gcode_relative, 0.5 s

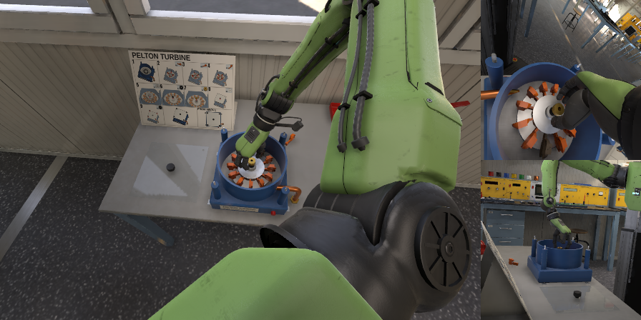R 373 -292 139, 4 -10 -99, -4 99 -10, 39, tips 15 20 124, 24 74 125, 6 74 125, -10 40 66. Base. Head -37 57. Camera 106 -42 708, 43 -33 -84, -61 -80 0

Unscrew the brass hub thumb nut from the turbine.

G91 G1 X-0.4 Y-0.7 Z-0.5 A1.9 B-0.1 C-16.4 S38.8
